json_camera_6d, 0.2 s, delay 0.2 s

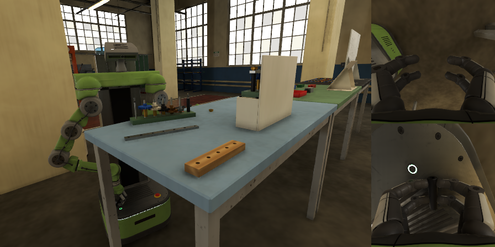R -447 534 1345, 3 96 27, -99 0 11, 12, tips 19 -15 130, 18 13 130, -18 14 130, -18 -14 130. L 105 133 1672, 3 96 27, 98 -8 20, 50, tips 18 33 132, 18 -33 132, -18 -32 132, -18 33 131. Base. Camera 1118, -3 -96 -27
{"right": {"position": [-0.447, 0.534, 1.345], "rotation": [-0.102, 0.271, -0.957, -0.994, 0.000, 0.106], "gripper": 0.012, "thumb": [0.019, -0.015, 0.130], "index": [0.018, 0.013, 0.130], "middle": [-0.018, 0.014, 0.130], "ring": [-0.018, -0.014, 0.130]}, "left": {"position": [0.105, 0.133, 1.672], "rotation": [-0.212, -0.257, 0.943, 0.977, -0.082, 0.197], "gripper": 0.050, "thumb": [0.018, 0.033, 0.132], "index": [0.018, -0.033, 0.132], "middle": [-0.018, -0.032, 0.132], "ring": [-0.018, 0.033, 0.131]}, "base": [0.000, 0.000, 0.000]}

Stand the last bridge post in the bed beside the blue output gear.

{"right": {"position": [-0.447, 0.527, 1.343], "rotation": [-0.103, 0.271, -0.957, -0.994, -0.001, 0.106], "gripper": 0.000, "thumb": [0.019, -0.011, 0.128], "index": [0.018, 0.006, 0.126], "middle": [-0.018, 0.006, 0.126], "ring": [-0.018, -0.007, 0.127]}, "left": {"position": [0.105, 0.133, 1.672], "rotation": [-0.212, -0.258, 0.943, 0.977, -0.082, 0.197], "gripper": 0.050, "thumb": [0.018, 0.033, 0.132], "index": [0.018, -0.033, 0.132], "middle": [-0.018, -0.033, 0.132], "ring": [-0.018, 0.033, 0.132]}, "base": [0.000, 0.000, 0.000]}
